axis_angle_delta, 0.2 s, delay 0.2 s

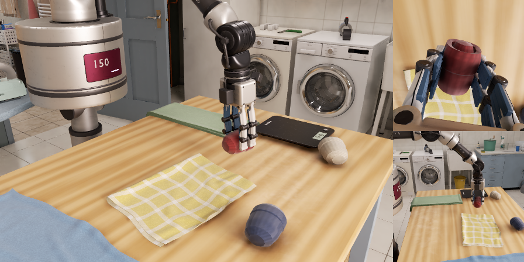R 668 17 945, 6 5 -100, 94 -33 4, 48. Camera 1101 -721 1334, -56 72 -40, 79 61 -1

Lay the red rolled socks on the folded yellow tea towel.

position: -1.8 -10.0 0.3; rotation: -0.50 0.85 -0.15 0.3; gripper: 4.5
